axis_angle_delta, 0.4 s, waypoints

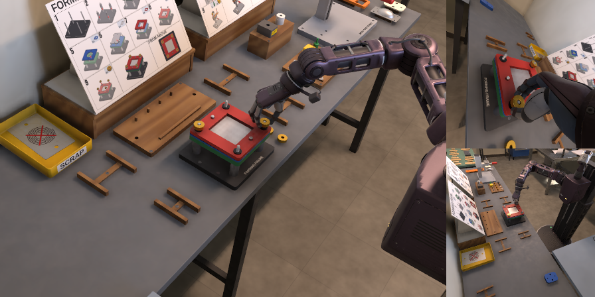R 530 -157 118, -1 -1 -100, 71 70 -1, 20, tips 12 23 104, 21 55 105, 5 57 105, -8 35 48, -18 35 43. Base. Camera 83 892 1080, 34 -64 -69, -82 -56 11

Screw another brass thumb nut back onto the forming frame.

position: 0.0 0.0 -0.1; rotation: 0.00 -0.01 -1.00 46.0; gripper: 0.5; thumb: 0.3 1.6 -0.5; index: -0.2 -0.8 -0.2; middle: 0.0 -1.0 -0.3; ring: 0.0 0.1 -0.1; little: 0.0 0.0 0.0
base: 0.0 0.0 0.0
